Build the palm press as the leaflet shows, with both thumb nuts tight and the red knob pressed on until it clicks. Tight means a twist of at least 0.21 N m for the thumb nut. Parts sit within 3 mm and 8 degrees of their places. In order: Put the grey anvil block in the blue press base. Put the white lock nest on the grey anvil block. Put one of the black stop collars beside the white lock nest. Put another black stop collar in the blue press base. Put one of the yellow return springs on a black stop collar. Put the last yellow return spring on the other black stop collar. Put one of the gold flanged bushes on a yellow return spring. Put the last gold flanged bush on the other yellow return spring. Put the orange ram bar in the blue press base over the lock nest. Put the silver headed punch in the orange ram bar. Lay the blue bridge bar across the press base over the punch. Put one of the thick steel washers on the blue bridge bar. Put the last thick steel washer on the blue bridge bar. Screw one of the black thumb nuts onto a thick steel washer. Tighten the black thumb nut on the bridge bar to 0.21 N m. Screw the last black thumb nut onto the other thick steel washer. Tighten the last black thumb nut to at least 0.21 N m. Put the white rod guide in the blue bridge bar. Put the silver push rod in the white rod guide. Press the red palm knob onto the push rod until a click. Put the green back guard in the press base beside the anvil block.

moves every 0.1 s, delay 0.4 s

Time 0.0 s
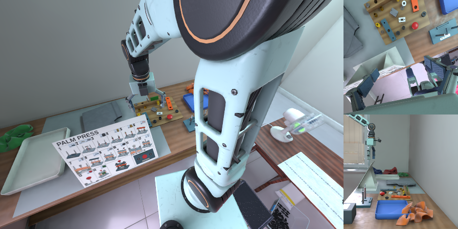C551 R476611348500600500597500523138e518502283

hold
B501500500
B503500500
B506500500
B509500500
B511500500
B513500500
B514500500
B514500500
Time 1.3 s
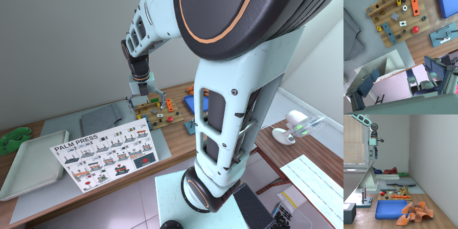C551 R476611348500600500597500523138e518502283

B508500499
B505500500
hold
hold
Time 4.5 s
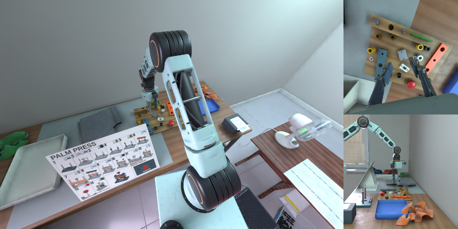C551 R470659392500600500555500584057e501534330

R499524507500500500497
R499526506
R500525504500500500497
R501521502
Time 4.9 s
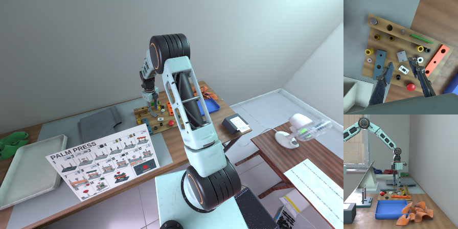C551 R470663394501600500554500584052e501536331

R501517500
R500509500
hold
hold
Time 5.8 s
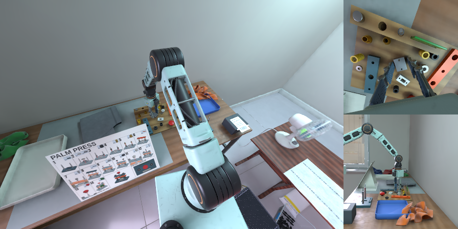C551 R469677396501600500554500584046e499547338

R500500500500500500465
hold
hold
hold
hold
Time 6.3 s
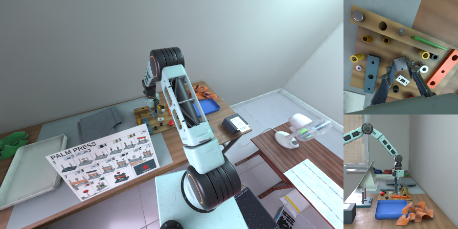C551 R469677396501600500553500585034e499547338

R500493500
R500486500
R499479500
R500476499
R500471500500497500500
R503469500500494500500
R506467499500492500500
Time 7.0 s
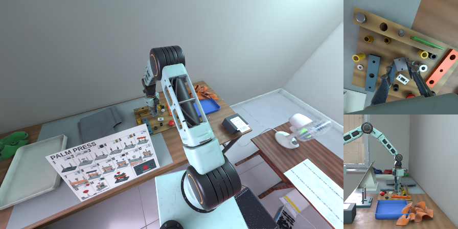C551 R469675396501600500553500585033e499545336

R510467496500491500500
R516468493500490500500
R523470491499490500500
R531474489499490500500
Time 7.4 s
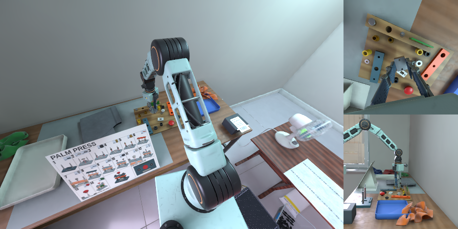C551 R470662396500600500549500587033e502538333

R536478485499489500500
R539484483499488500500
R540489483500488500500
R542492484500488499500
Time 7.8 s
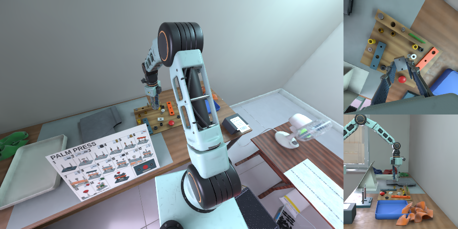C551 R476649394500600500537499593033e509528327

R544493483499488499500
R544494483499488500500
R544494483499488500500
R542494484500488499500
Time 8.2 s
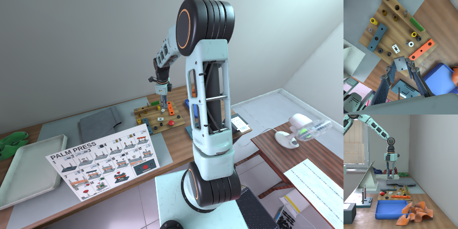C551 R490642388500600500522500598033e520518320

R541494484500488499500
R542494484499488499500
R542493485499489500500
R540494485500489500500
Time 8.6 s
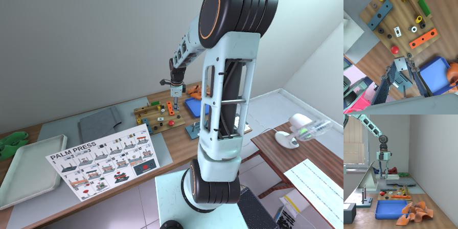C551 R511639380500600500501500600033e530512312

R537495485500489499500
R534495486500490499500
R532498488499491500500
R528504490499491500500
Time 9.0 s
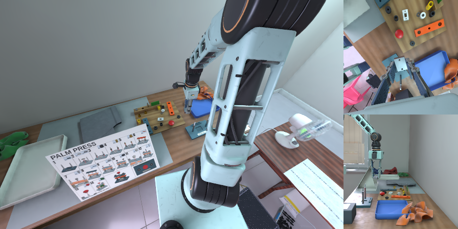C551 R527637374500600500485500599033e537509304

R523512491500492499500
R515518494500495499500
R509520497500497500500
R504520499
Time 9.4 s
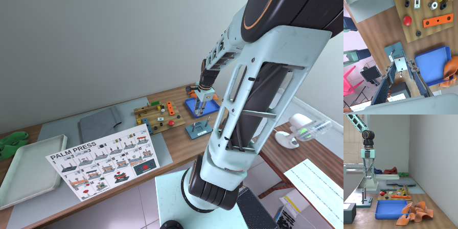C551 R543634368500600501469499595033e542507299

R501516499
R500509499
hold
R500499500
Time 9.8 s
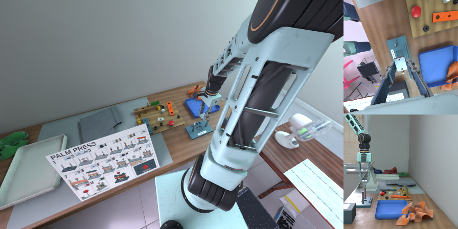C551 R552642365500600500459500591033e546508301

hold
hold
hold
hold
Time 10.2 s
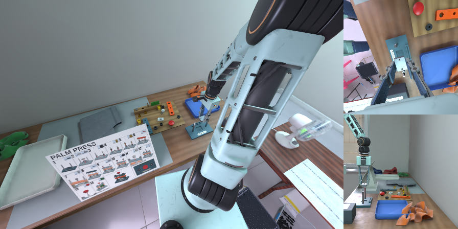C551 R552646365500600500459500591033e547510304

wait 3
R499507499
R499516498
R498523497
R498526497
R499529498
R500531500
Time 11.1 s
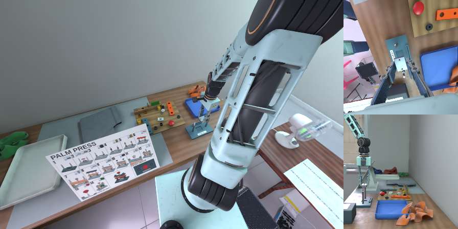C551 R552648365500600500459500591033e547510305

R500530501
R500528500
R500523500
R500517500
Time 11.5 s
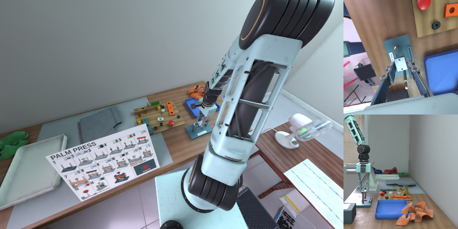C551 R551661364500600500459500591033e549515313

R500508500
hold
R500499500
hold
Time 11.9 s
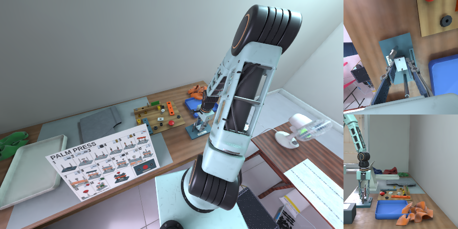C551 R551671364500600500459500591033e551522322

hold
R501500500
R502500501
R502500501
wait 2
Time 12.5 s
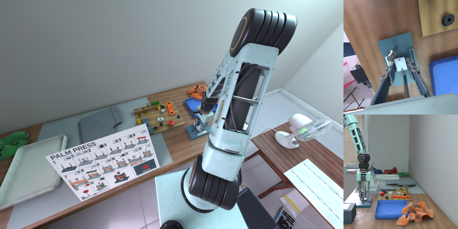C551 R551674364500600500459500591033e551524323

R501500499
hold
R501501500
hold
R500501500
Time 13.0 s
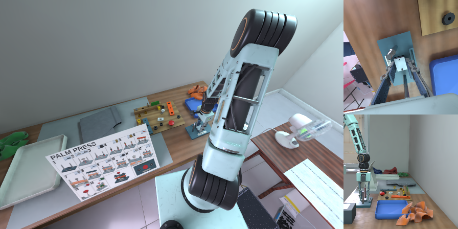C551 R552674364500600500459500591033e551524324

R500501500
R500502500
hold
R501501500
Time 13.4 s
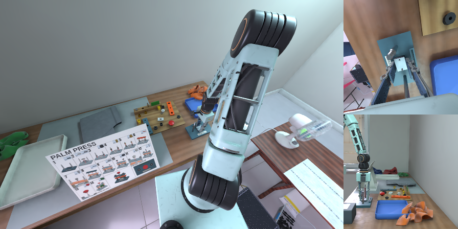C551 R552674364500600500459500591033e551524324

hold
R501501500
R500500500
hold
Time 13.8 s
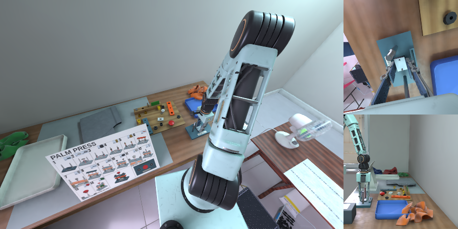C551 R552675364500600500459500591033e551525324

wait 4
R501500500500500500514
R501500500500500500506
hold
hold
hold
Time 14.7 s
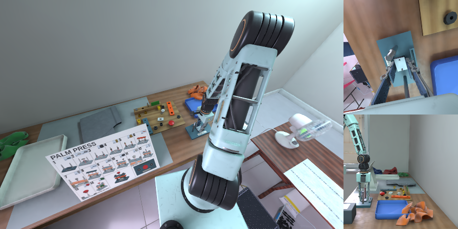C551 R552675364500600500459500591033e551525324

hold
R500493500
R500486500
R500480500
R500476500
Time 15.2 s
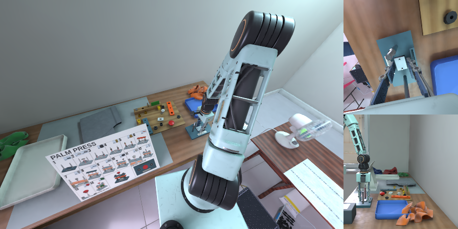C551 R552675364500600500459500591040e551525324

R501472501
R501470500
R499467500500501500500
R497467500500502500500
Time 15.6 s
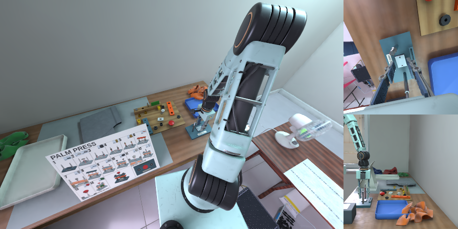C551 R552670364500600500459500591040e551521321

R494464501500503500500
R489463503499503500500
R477470507499503500500
R465479510500504500500
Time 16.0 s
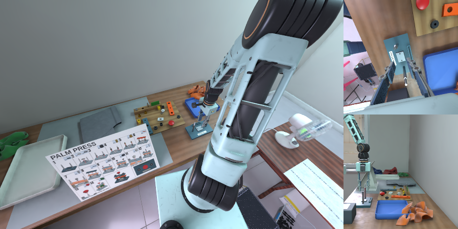C551 R552655364500600501460499592040e549514311

R458490513500504500500
R457498515499504500500
R456504515499505501500
R457505514500505501500
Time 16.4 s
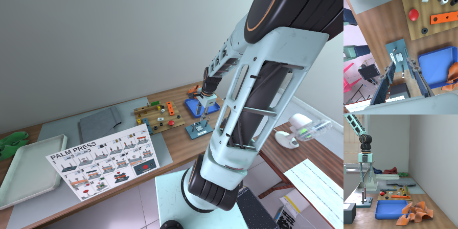C551 R547642366500600500464500593040e544508302

R456505514501505500500
R456505514501505500500
R456505515500505501500
R457504515500505501500
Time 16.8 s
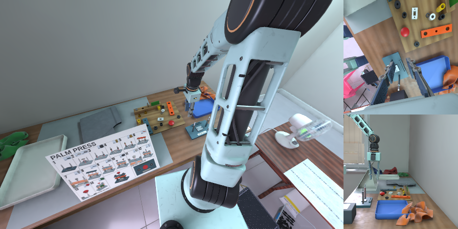C551 R526640372500600499472501596040e538509305

R458505515500504500500
R459509514501504500500
R463515512501505501500
R467519510501505501500
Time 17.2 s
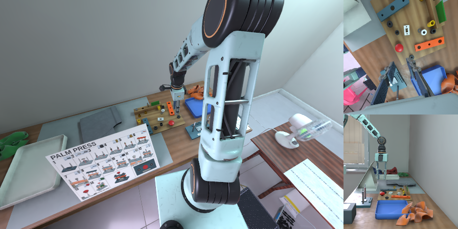C551 R507642378501600499479501598040e530513313

R473524508500504500500
R479528506500503500500
R486530504501503501500
R491529504501503501500
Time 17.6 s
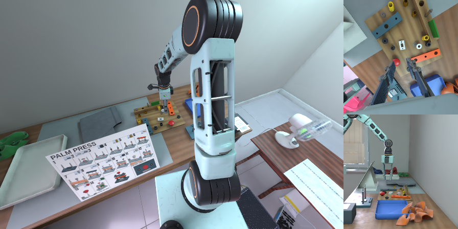C551 R490647383501600500486500599040e522519320

R495527502
R498525501501502500500
R500522500
R500517500
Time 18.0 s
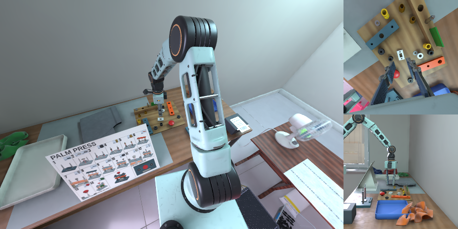C551 R482658386501600499491501600040e515527328

R500509499
R500502500
hold
R500500500
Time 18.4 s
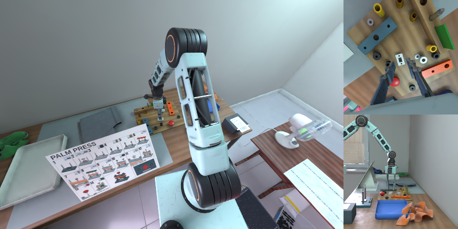C551 R481670386501600500494500600040e512533333

hold
hold
R499506500500500500503
R499512500500499500497
R498515500
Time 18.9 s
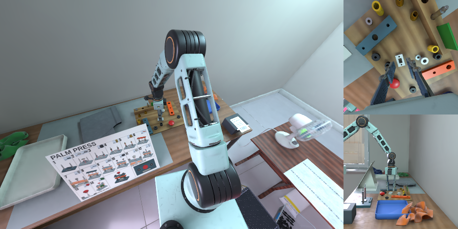C551 R481671386501600500493500600040e511535334

R498514499
R499508499
hold
hold
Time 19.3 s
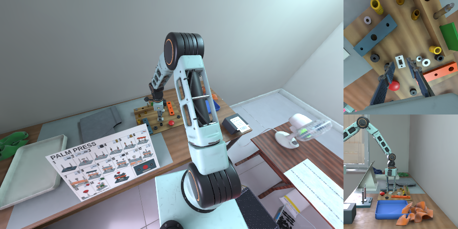C551 R481675386501600500493500600041e511536335

hold
hold
R500500500500500500463
hold
hold
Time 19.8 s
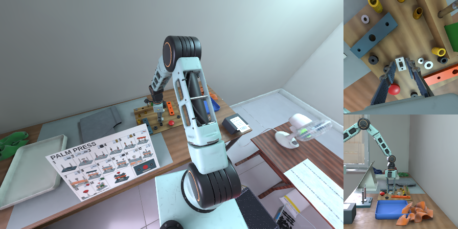C551 R480678386501600500493500600037e509538336

hold
hold
hold
hold
hold
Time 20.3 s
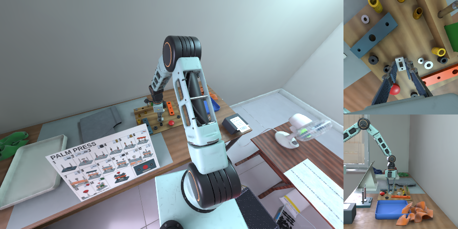C551 R480677386501600500493500600026e509538336

R500493500
R500486500
R500479499
R500476499
R501472500
R502469500499498500500
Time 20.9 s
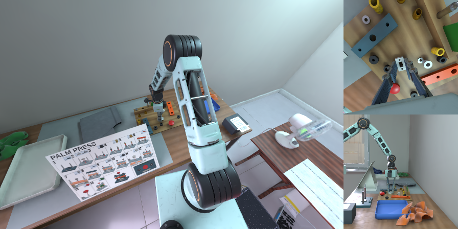C551 R480677386501600500493500600026e510538336

R505468499499497500500
R510467498500496500500
R517468494500496500500
R525470492499496500500
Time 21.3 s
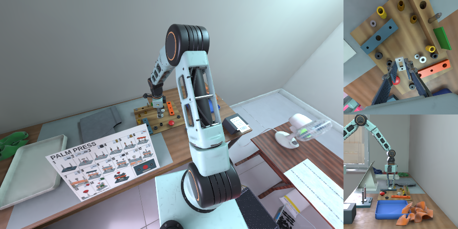C551 R480666386500600501493499600026e512531331

R532476490499495500500
R536483489499494500500
R540489488499494500500
R543492487499495500500
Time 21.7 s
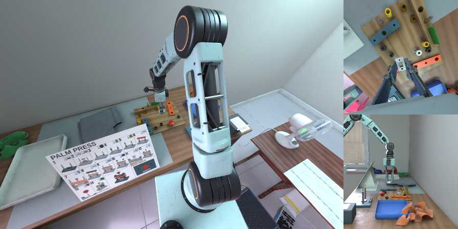C551 R486650384500600501486499599026e518523324

R546493486500495500500
R546493486500494499500
R546493485500494499500
R545494485499495499500
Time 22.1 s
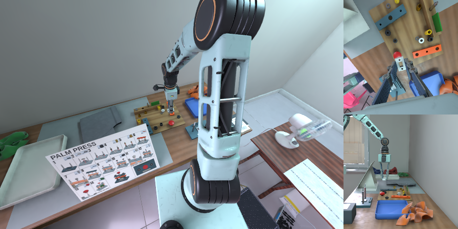C551 R502643379500600500478500597026e527515316

R545494485499495499500
R546495486499494500500
R544497487500495500500
R541502488500496499500
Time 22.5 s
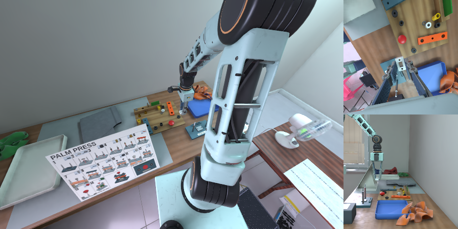C551 R522640373500600501470499595026e536510308

R535513490500496499500
R528525492499497499500
R517533496500498500500e509511520
R508537497
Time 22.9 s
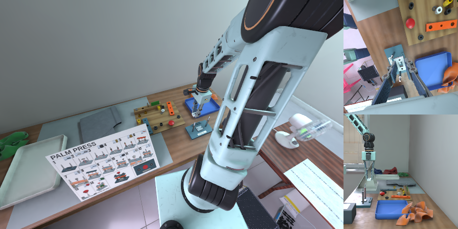C551 R542638367500600501462499593026e542508301

R502534498
R499532499
R498527500
R499525499
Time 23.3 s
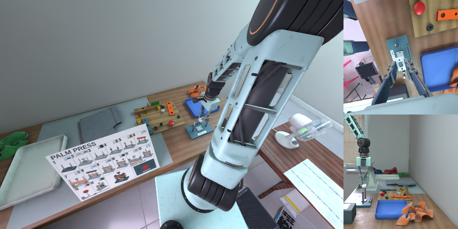C551 R552650364499600500458500591026e548511305

R500521500
R500517500
R500510500
hold
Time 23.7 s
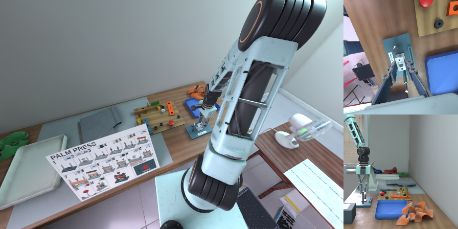C551 R552664364500600500458500591026e550517315

hold
hold
R499499501
hold
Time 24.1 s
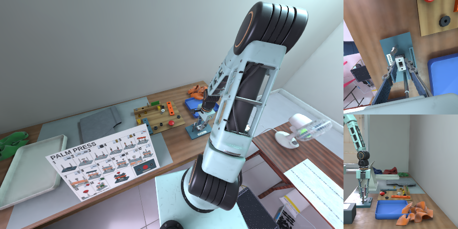C551 R552670364500600500458500591026e551521320

R499500501
R500501501
R500502500
R500502500
R500502500
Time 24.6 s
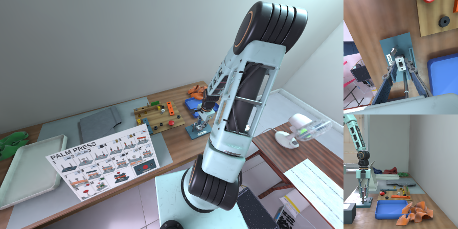C551 R552669364500600500458500591026e551521320

hold
R500501500
R500501500
R500502500
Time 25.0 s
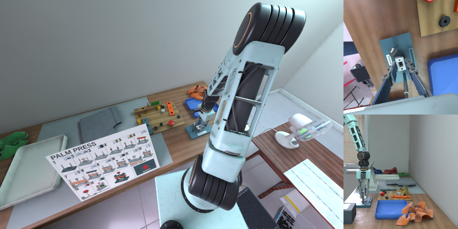C551 R551670364500600500458500591026e551521321

hold
R500501500
R500501500
R501502500
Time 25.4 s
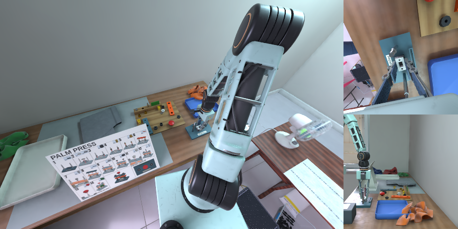C551 R552671364500600500458500591026e551522321

hold
R500501500
R500501500
R500502500
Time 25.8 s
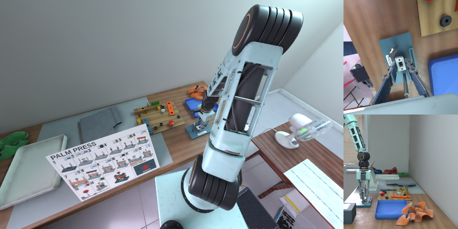C551 R552671364500600500458500591026e551522322

hold
R500502500
hold
R500501500
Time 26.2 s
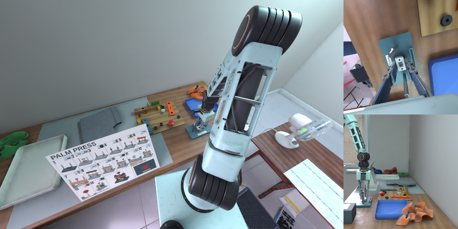C551 R552672364500600500458500591026e551523322

R500502500
hold
R500500500
hold
hold
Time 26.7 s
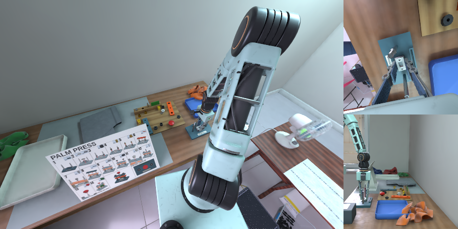C551 R552673364500600500458500591026e551523323

hold
hold
hold
R500500500500500500515
